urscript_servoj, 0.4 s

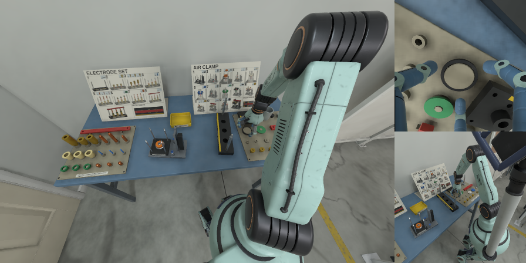R joints 38 28 112 8 34 -25, 343 -283 899, 0 0 -100, 94 -33 0, 74, tips 0 -45 146, 39 22 147, -39 23 146. Torso joints 280. Base. Head -24 54. Camera 39 180 1520, 53 -24 -81, -41 -91 0
servoj([0.6640, 0.4850, 1.9595, 0.1431, 0.5994, -0.4372])
rq_move(123)
set_thumb([0.000, -0.045, 0.146])
set_index([0.039, 0.022, 0.147])
set_middle([-0.039, 0.023, 0.146])
set_torso([0.280])
set_base([0.000, 0.000, 0.0000])
set_head([-0.4195, 0.9485])

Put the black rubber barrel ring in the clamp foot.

servoj([0.6629, 0.5087, 1.9655, 0.1499, 0.5690, -0.4445])
rq_move(122)
